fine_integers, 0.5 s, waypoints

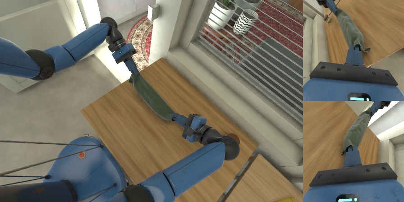R 556 -136 87, 1 84 -54, 61 43 67, 2. L 558 140 88, 0 -84 -54, -62 43 -66, 2. Base. Camera 293 -200 679, 35 27 -90, 76 -65 9
55627,-13588,8658,-8184,-23826,-13020,199,55770,14025,8799,8193,-23756,12909,228,0,0,0

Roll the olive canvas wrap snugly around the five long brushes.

54070,-13586,7517,-8206,-23826,-12998,17,54086,14007,7687,8217,-23755,12902,265,-2,-3,0
